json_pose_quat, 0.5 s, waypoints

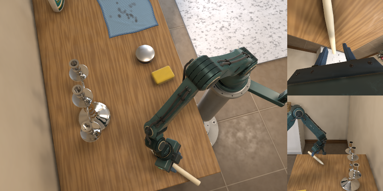R 418 -34 64, -2 47 -88, -100 -6 -1, 48. Camera 585 -91 1114, -31 -18 -93, -49 87 0
{"arm": {"position": [0.418, -0.034, 0.064], "rotation": [0.168, -0.707, 0.665, 0.172], "gripper": 0.048}}

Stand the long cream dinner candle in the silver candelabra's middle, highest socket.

{"arm": {"position": [0.429, 0.003, 0.019], "rotation": [0.193, -0.649, 0.715, 0.174]}}
